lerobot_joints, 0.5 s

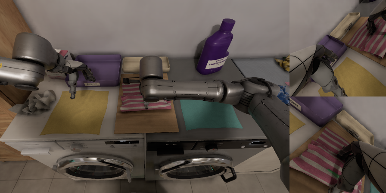R joints 62 32 -69 117 44 -95 88, 564 2 39, -21 0 -98, 98 5 -21, 89, tips 10 -2 133, 25 104 136, 6 104 135, -11 104 131. L joints 106 81 -124 135 51 -41 76, 550 259 132, -10 3 -99, -95 29 11, 104, tips 9 10 133, 25 -113 135, 7 -112 136, -11 -113 131. Torso joints 706. Base. Head 0 49. Camera 134 2 551, 66 0 -75, 0 -100 0
{"right_j1.pos": 61.6, "right_j2.pos": 31.9, "right_j3.pos": -69.0, "right_j4.pos": 117.3, "right_j5.pos": 43.8, "right_j6.pos": -95.0, "right_j7.pos": 88.1, "right_grip.pos": 86, "right_thumb_x.pos": 10.0, "right_thumb_y.pos": -2.0, "right_thumb_z.pos": 133.3, "right_index_x.pos": 24.9, "right_index_y.pos": 103.9, "right_index_z.pos": 135.6, "right_middle_x.pos": 6.5, "right_middle_y.pos": 103.6, "right_middle_z.pos": 135.3, "right_ring_x.pos": -11.4, "right_ring_y.pos": 104.3, "right_ring_z.pos": 131.4, "left_j1.pos": 106.4, "left_j2.pos": 81.4, "left_j3.pos": -123.9, "left_j4.pos": 135.4, "left_j5.pos": 50.6, "left_j6.pos": -40.6, "left_j7.pos": 75.9, "left_grip.pos": 100, "left_thumb_x.pos": 8.8, "left_thumb_y.pos": 9.7, "left_thumb_z.pos": 133.2, "left_index_x.pos": 25.1, "left_index_y.pos": -112.7, "left_index_z.pos": 134.6, "left_middle_x.pos": 6.7, "left_middle_y.pos": -112.2, "left_middle_z.pos": 135.7, "left_ring_x.pos": -11.5, "left_ring_y.pos": -113.2, "left_ring_z.pos": 131.5, "t1.pos": 705.8, "forward.pos": 0.0, "left.pos": 0.0, "turn_left.pos": 0.0, "pan.pos": 0.0, "tilt.pos": 48.8}

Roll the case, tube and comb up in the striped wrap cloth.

{"right_j1.pos": 61.0, "right_j2.pos": 31.8, "right_j3.pos": -69.0, "right_j4.pos": 119.7, "right_j5.pos": 43.9, "right_j6.pos": -96.8, "right_j7.pos": 89.7, "right_grip.pos": 86, "right_thumb_x.pos": 10.5, "right_thumb_y.pos": -2.0, "right_thumb_z.pos": 133.4, "right_index_x.pos": 24.8, "right_index_y.pos": 104.0, "right_index_z.pos": 135.6, "right_middle_x.pos": 6.4, "right_middle_y.pos": 103.8, "right_middle_z.pos": 135.3, "right_ring_x.pos": -11.3, "right_ring_y.pos": 104.5, "right_ring_z.pos": 131.4, "left_j1.pos": 106.4, "left_j2.pos": 81.4, "left_j3.pos": -123.9, "left_j4.pos": 135.4, "left_j5.pos": 50.6, "left_j6.pos": -40.6, "left_j7.pos": 75.9, "left_grip.pos": 100, "left_thumb_x.pos": 8.3, "left_thumb_y.pos": 9.4, "left_thumb_z.pos": 133.4, "left_index_x.pos": 25.0, "left_index_y.pos": -112.8, "left_index_z.pos": 134.6, "left_middle_x.pos": 6.6, "left_middle_y.pos": -112.4, "left_middle_z.pos": 135.6, "left_ring_x.pos": -11.4, "left_ring_y.pos": -113.3, "left_ring_z.pos": 131.4, "t1.pos": 705.8, "forward.pos": 0.0, "left.pos": 0.0, "turn_left.pos": 0.0, "pan.pos": 0.0, "tilt.pos": 48.8}
